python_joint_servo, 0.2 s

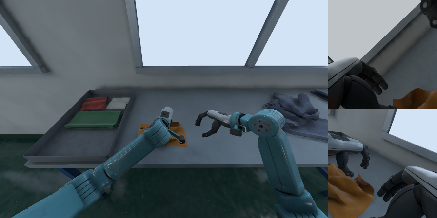R joints 29 25 -4 124 50 -85 20, 501 -168 116, 4 43 -90, 95 27 17, 44, tips 15 18 124, 21 76 125, 4 76 125. L joints 46 5 -53 104 -16 -73 48, 585 -27 89, 49 -9 -87, -86 15 -49, 34, tips 15 -22 125, 21 -72 126, 4 -71 125. Torso joints 236. Base. Head 0 40. Camera 183 0 499, 77 0 -64, 0 -100 0
right.servo_j([0.512, 0.439, -0.074, 2.170, 0.866, -1.484, 0.349])
right.gripper.move(0.044)
right.move_thumb(0.015, 0.018, 0.124)
right.move_index(0.021, 0.076, 0.125)
right.move_middle(0.004, 0.076, 0.125)
left.servo_j([0.801, 0.089, -0.917, 1.807, -0.276, -1.272, 0.837])
left.gripper.move(0.034)
left.move_thumb(0.015, -0.022, 0.125)
left.move_index(0.021, -0.072, 0.126)
left.move_middle(0.004, -0.071, 0.125)
torso.move(0.236)
base.move(0.000, 0.000, 0.000)
head.move(0.000, 0.699)

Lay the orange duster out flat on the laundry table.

right.servo_j([0.512, 0.439, -0.075, 2.171, 0.865, -1.483, 0.349])
right.move_thumb(0.016, 0.018, 0.124)
left.servo_j([0.794, 0.073, -0.930, 1.765, -0.311, -1.241, 0.857])
left.move_index(0.021, -0.071, 0.126)
